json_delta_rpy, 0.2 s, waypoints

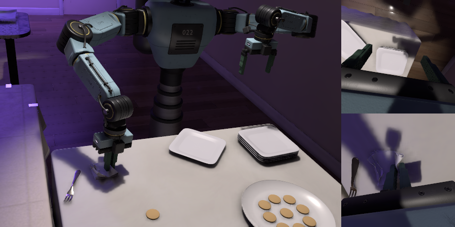R 511 -405 14, 1 -9 -100, -25 96 -9, 8. L 349 190 245, 0 0 -100, 0 100 0, 110. Camera 1390 -621 737, -79 37 -49, 36 93 11

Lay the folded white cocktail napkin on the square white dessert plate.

{"right": {"position": {"x": -0.7, "y": -1.8, "z": -0.9}, "grip": 0.02}, "left": {"position": {"x": 0.2, "y": -0.3, "z": 0.0}}}
